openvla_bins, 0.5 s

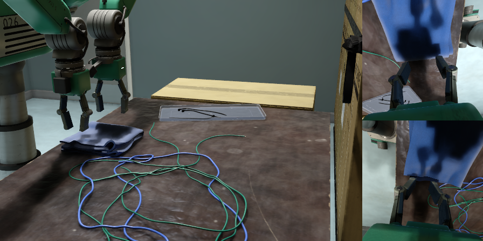R -252 11 991, 2 95 32, 94 9 -31, 30. L -183 -34 1095, 2 95 32, -97 -6 23, 56. Base. Camera 396, -2 -95 -32

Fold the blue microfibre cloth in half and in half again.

125 146 141 129 128 128 51 128 128 128 128 128 128 123 128 128 128
